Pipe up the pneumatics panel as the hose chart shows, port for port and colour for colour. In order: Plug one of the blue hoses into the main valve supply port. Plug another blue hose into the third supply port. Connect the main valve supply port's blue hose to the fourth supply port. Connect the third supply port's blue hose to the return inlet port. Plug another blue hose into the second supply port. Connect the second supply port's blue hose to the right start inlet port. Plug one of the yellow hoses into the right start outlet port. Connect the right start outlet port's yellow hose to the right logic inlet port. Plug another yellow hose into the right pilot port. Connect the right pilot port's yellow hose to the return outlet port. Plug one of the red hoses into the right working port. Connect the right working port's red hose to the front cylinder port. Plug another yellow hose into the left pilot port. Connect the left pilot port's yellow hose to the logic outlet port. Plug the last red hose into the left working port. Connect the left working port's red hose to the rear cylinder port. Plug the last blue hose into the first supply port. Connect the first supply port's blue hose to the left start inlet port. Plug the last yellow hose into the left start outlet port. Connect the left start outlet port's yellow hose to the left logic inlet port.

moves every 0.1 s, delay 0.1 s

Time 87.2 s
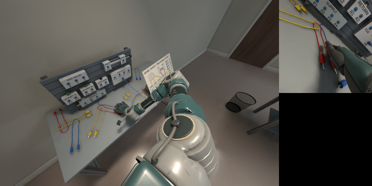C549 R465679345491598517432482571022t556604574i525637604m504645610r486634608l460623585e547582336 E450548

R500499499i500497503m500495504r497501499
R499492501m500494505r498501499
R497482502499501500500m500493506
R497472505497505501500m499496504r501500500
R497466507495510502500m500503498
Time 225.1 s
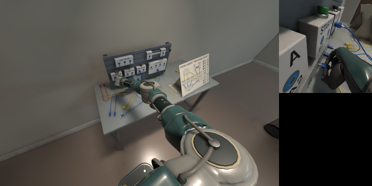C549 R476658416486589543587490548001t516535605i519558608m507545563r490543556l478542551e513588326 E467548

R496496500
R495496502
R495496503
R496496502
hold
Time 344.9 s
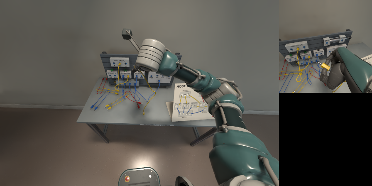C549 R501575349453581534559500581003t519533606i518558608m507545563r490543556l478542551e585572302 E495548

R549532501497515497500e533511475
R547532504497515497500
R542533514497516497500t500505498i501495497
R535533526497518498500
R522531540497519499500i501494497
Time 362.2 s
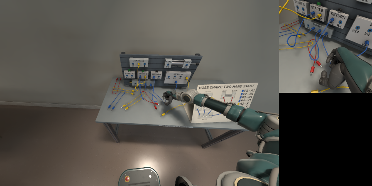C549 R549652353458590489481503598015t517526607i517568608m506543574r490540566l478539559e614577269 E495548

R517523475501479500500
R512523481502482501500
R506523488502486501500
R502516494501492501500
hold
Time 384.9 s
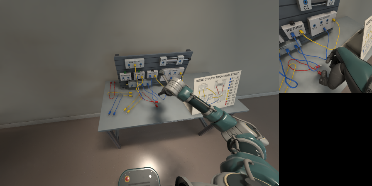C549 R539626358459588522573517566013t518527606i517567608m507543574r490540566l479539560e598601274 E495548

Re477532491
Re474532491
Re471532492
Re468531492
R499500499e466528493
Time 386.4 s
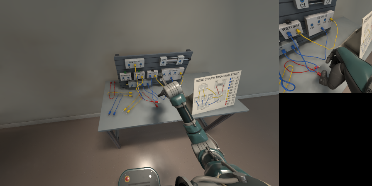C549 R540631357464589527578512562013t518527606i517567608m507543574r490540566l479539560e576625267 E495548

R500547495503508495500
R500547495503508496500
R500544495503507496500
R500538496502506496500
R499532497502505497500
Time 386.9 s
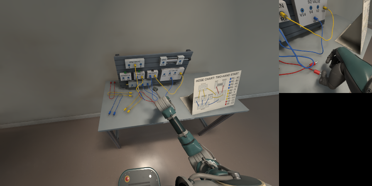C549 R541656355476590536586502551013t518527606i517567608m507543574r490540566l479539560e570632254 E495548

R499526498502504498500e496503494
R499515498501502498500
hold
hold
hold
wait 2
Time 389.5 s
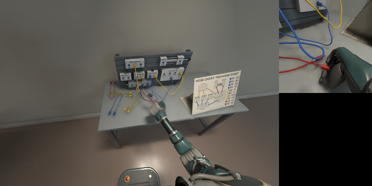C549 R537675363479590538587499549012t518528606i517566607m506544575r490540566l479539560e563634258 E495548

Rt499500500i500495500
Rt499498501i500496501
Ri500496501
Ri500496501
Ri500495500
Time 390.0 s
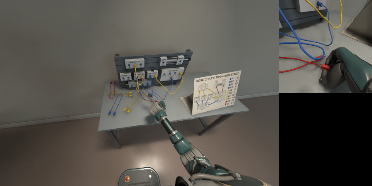C549 R537675363479590538587499549007t518529606i518560608m506544575r490540566l479539560e563634258 E495548

Ri501495500
Rt500501500i500499499m500500499
Rt500506498i501496497m500500498r500501499l500500498
Rt500510496i501493495m501500497r500500497l500500497
Rt501510496i502491495m500500497l501500497
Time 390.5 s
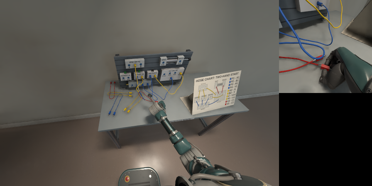C549 R537675363479590538587499549004t518532606i519557607m506544573r490540564l479539558e563634257 E495548

Rt501509496i502489495m500500497r500500497l501501497
Rm500500497r500500497
Rt500509496m500500497r500500497l500500498
Rm500500497r500500497l500500498
R500501499500501500500
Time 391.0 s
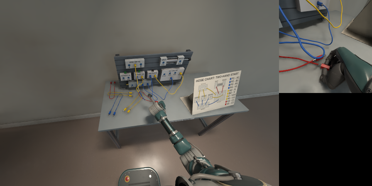C549 R537675363479590538587499549003t518533606i519557608m506544568r490540560l479539554e563634258 E495548

R500498495500507500500m500500497r500501497l500501498
R500494491500514500500
R498493486500520500500m500500497l500501498e480504501
R497494482500524500500t501508495i501490495m500501497r499501499e482502504
R497496478500529499500t501509494i501489494l500501499e481501507
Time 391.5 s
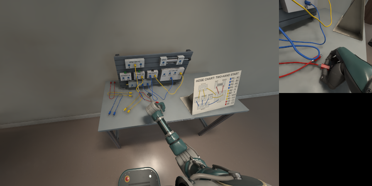C549 R537673359488590542596500528003t518533607i519557608m506544564r491541557l479541552e558635257 E495548

R497497475500532499500r499501499e473502507
R496498474500534500500r500502499e467502506
R496499475500533500500
R497499478499530499500
R497500481499527499500
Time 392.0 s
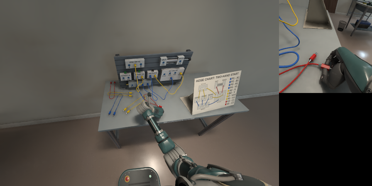C549 R537672346513590543596500472003t518533606i518557608m506545563r490543556l478541551e544636259 E495548

R498503486500522500500
R498506490500516500500t501507495i502491495
R499505494500509500500t501504497i501494497
Rt501502497i501495498
hold
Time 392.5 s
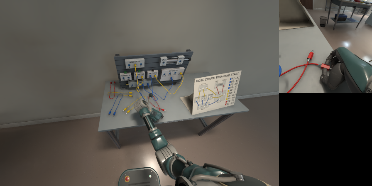C549 R537674341525590537584500445003t518533607i518557608m506545563r490543556l478541551e534635261 E495548

Rt500502498
Ri501495498
R499499500t500501499i500498499
R499498500t500499500i500501500
hold
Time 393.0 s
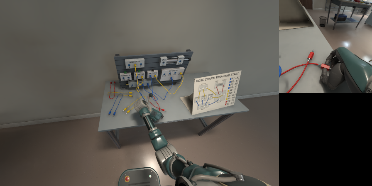C549 R537674341525590537584500445004t518533606i518558608m506545563r490543556l478541551e534635261 E495548

R499498499t500498500i500501500
R499494499t500497500i500502499
R499487498t500495500i499506499m500500501r500499501l500500501
R495482493t499496500i499507500m500499505r500497503l500500503e487501494
R491479487t499498500i499505500m500499506r500498506l500499503e473502485
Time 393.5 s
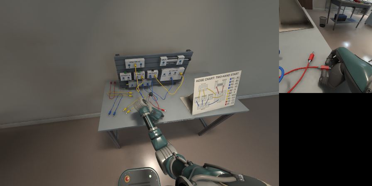C549 R537670341525590537584500445011t518528607i518563607m506545563r490542557l478541551e534635261 E495548

R487481483t499500500m500500506r500500505l501498505e469501481
R488484482m500500506r500500503l500499503e473500483
R493491488m500499505r500500502l500500503e484500489
Rr500500502l500500502
Rm500500502r500500502
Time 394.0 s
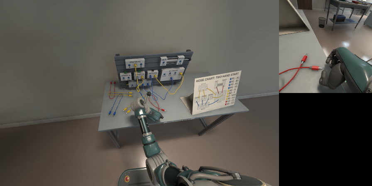C549 R532662334524590537584500445013t517527607i517567608m506543573r490541563l478540557e522636253 E495548

Rr500500502
R499499499r500500502l500500501
hold
R499499498r500499501
Rl501499501
hold
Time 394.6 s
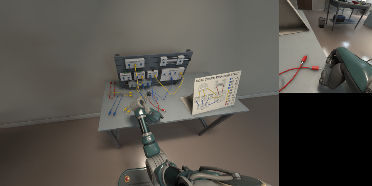C549 R532662334525590537584500445013t517527607i517567608m506544574r490540566l479539559e521636253 E495548

hold
R499493501500492500500e510502500
R499485505500484500500e522505499
R499479509500477500500e534505503
R499476514500473500500e536503506
R499472519500469500500e535501507
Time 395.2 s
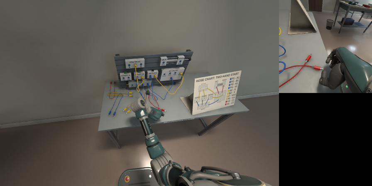C549 R532657336517590541593500463013t517527607i517567608m506544574r490540566l479539560e530637253 E495548

R497469521500465500500e534499508
R497467522500462500500e535497509
R497467523500462500500e536495511
R497467524501462500500e535492514
R497467523501463500500e534489516
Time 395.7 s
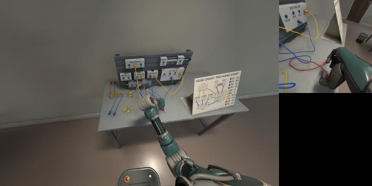C549 R529640349487590541595499532013t517527607i517567608m506544574r490540566l479539560e552636259 E495548

R497470521500466501500e530488516
R498474518500471501500e526488516
R498480514501476501500
R499486509501480501500
R499493504500488500500
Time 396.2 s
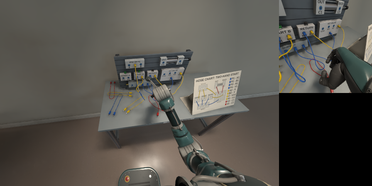C549 R527628358468590529567500574013t517527607i517567608m506544574r490540566l479539560e562631266 E495548

hold
hold
R499499499
B500499501
B499493506
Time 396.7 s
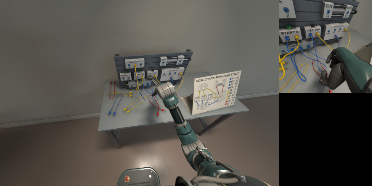C549 R527626359466590525559500581013t517527607i517567608m506544574r490540566l479539560e565629267 E495548

B497482515
B496470526
B495460534
B494454539
B494454539
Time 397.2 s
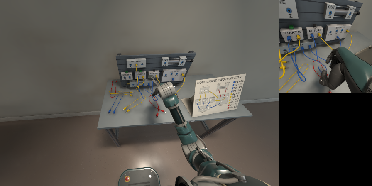C549 R528626359466590526559500580013t517527607i517567608m506544574r490540566l479539560e566629267 E495548

B495459536
B496467529
B497477520
B499490509
hold
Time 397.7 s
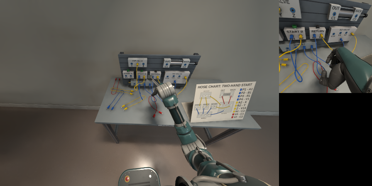C549 R526626359465590525559500581013t517527607i517567608m506544574r490540566l479539560e563629267 E495548

hold
hold
hold
hold
hold
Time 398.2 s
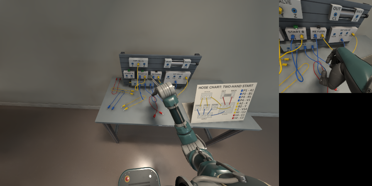C549 R527626359466590526559500580013t517527607i517567608m506544574r490540566l479539560e565629267 E495548

hold
hold
R499499499e506497502
Re518491504
Re527485507
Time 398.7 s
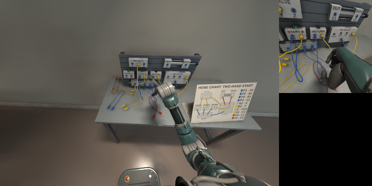C549 R527626359466590525559500581013t517527607i517567608m506544574r490540566l479539560e566629267 E495548

Re530482508
Re527483508
hold
hold
hold
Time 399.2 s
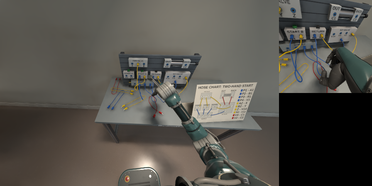C549 R527626359466590526559500580013t517527607i517567608m506544574r490540566l479539560e577622271 E495548

hold
hold
R500498494500492500500e513495496
R500497486500484500500e523492489
R501504475500478500500e532491476
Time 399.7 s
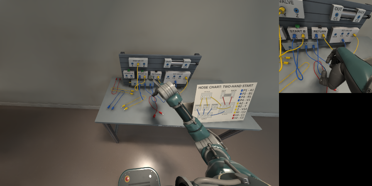C549 R527625356463590521550500587013t517527607i517567608m506544574r490540566l479539560e582620268 E495548

R501514467500474500500
R502522470500468500500
R502526478500464500500
R503528488500463501500
R504529494500462501500
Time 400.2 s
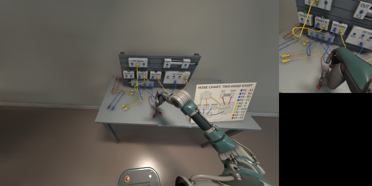C549 R528637343458591497494501600013t517527607i517567608m506544574r490540566l479539560e600612256 E495548

R505528499500462501500
R505528502500462501500
R504528503500463501500
R503527504501465501500
R502524505501468500500
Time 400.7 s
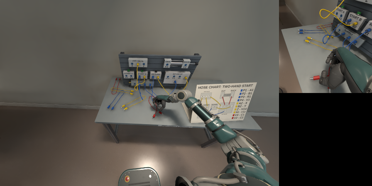C549 R531653343468590470433501574013t517527607i517567608m506544574r490540566l479539560e597609266 E495548

R502522505501472500500
R501522504500479500500
R500523502500485500500
R499515500501492500500
R499505499
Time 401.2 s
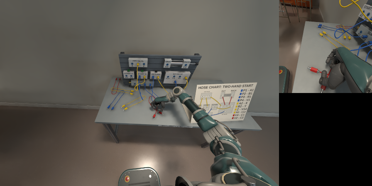C549 R532664344479590461412500547013t517527607i517567608m506544574r490540566l479539560e587611277 E495548

hold
R500499499500500499500
hold
R498500498
R494507489
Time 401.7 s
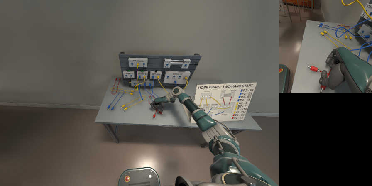C549 R532664344480590461412501547013t517527607i517567608m506544574r490540566l479539560e587611277 E495548

R490515480
R490520479
R492521485
R495520492
R498516496
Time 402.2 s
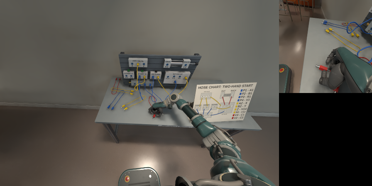C549 R529674337480590461412501547013t517527607i517567608m506544574r490540566l479539560e587615271 E495548

R499508498
hold
hold
Rt500505500i501495500
hold
hold
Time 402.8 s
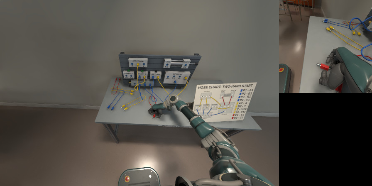C549 R529675337480590461412501547012t518527606i518566607m506544574r490540566l479539560e586616272 E495548

Ri500496500
Ri500496501
Rt499502501i500496501
R500502499t499500500i500499500
Rt500505498i501495498m500500498r500501498l500500498
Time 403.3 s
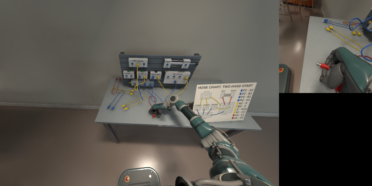C549 R529675337480590461412500547005t518532607i518560608m506544574r490540566l479539560e586616272 E495548

Rt500509496i501492495m500500497r500500497
Rt501511495i502490495m500500497r500500497l501500497
Ri502490495m500500497r500500497
Rm500500497r500500497l501501497
Rm500500497r500500497
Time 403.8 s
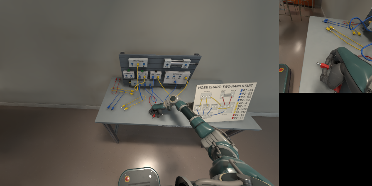C549 R529676337480590461412500547002t519534605i519558607m506544570r490540562l479539556e586616272 E495548

Rt500510496m500500497r500500497l500500498
Rm500500497r500500497l500500498
hold
Rm500500497r500501498l500501498
Rt500513494i502487494
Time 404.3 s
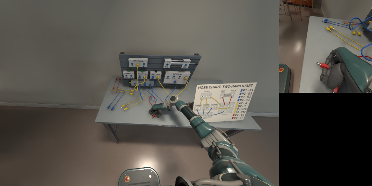C549 R529676337480590461412500547002t519534605i519559607m506544565r491540558l479540553e586616272 E495548

Rt501518490i503482490m500501498l500501499
Rt501519489i502481489r499501499l500501499
Rt502520489i502481488m500501499
Rr499501499l500501499
hold
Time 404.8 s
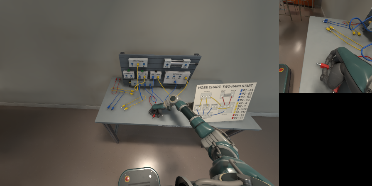C549 R529675337480590461412500547002t518534606i519558607m506545563r490542557l478541551e586616272 E495548

hold
R500492495t502518490i504483490r500502499
R500481491t501516491i503485491
R500467492499505500500t501514493i503487493
R500458495499510500500t501509495i502491495m500501499
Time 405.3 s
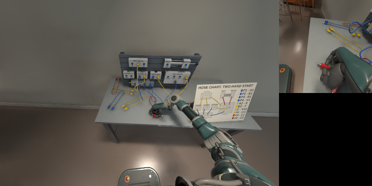C549 R529668335479590461413501549002t518534606i518558608m506545563r490543556l478542551e590614269 E495548

R501450500498516501500t500505497i501494497r500500499
R502445504498521502500i501495497m500500499
R503442508498524503500
R503441508497525503500t500505498m500499500
R503441508497526503500i501494497m500500501r500500501
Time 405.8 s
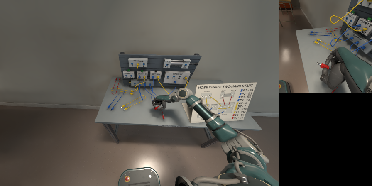C549 R529643337465588468433500575003t518534606i518558608m506545562r490543555l478542551e600607264 E495548

R502441509498526503500t500506497i501493496
R502441509499526503500t501507497i502492496
R502441508499526503500t501509496i502491495
R502441508499526503500t501510495
R502442508499526504500t501511495i502490494
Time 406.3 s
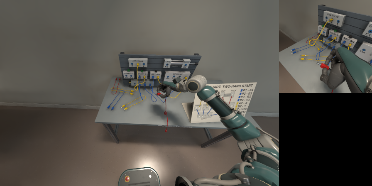C549 R531612343450586487475500597002t518534606i519558608m506545563r490543556l478542551e608597262 E495548

R502442508499526504500
R502441508500526503500t501510495
R501441508500526503500
R499442508501526503500
R496444507501524503500
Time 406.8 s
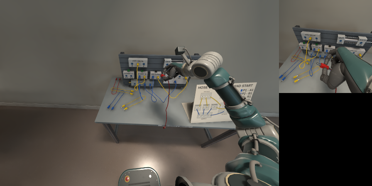C549 R532581349444582513523500597002t518534606i521558608m506545563r490543556l478542551e607589273 E495548

R491449505501522503500
R481461502501516502500
R471474500500510501500e474481534
R468487498e483482523
R471495496500500500500t501509495i499490494e486489515
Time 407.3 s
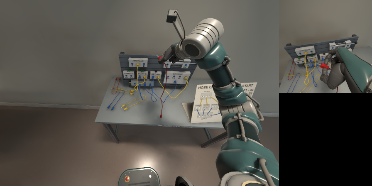C549 R522559352448579531551500586002t518534606i521558608m506545563r490543556l478542551e592577295 E495548

R483499496t502510495e492497507
R493500498t501507497i499492496
Rt501504498i501495497r500500499
hold
hold
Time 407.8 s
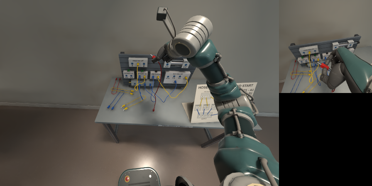C549 R518559352447579531550500586003t519534606i518558608m506545563r490543556l478542551e590576298 E495548

hold
R498500498
hold
R498500499
hold
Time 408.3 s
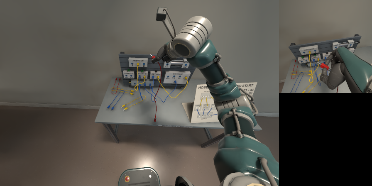C549 R518559351447579531550500586003t519534606i518558608m506545563r490543555l478542551e590576298 E495548

hold
hold
hold
hold
hold
